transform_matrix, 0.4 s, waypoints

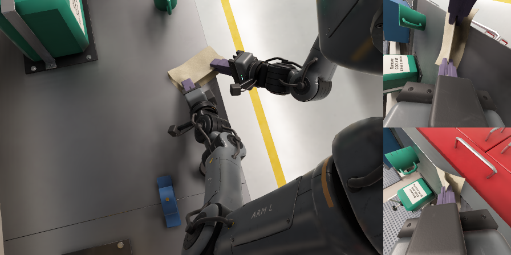R 161 -137 24, 73 -42 -54, -36 43 -83, 2. L 239 -71 23, 31 -79 -54, -36 42 -83, 3. Base. Camera 228 302 875, -1 -28 -96, -100 -4 2
right matrix: -0.579 -0.361 0.731 0.161 -0.799 0.429 -0.420 -0.137 -0.162 -0.828 -0.537 0.024; gripper: 0.002
left matrix: -0.880 -0.360 0.310 0.239 -0.450 0.425 -0.785 -0.071 0.151 -0.831 -0.536 0.023; gripper: 0.003
base: 0.000 0.000 0.000

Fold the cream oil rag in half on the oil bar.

right matrix: -0.579 -0.361 0.731 0.159 -0.800 0.428 -0.422 -0.135 -0.161 -0.829 -0.536 0.026; gripper: 0.013
left matrix: -0.880 -0.360 0.311 0.237 -0.451 0.425 -0.785 -0.068 0.150 -0.831 -0.536 0.025; gripper: 0.013
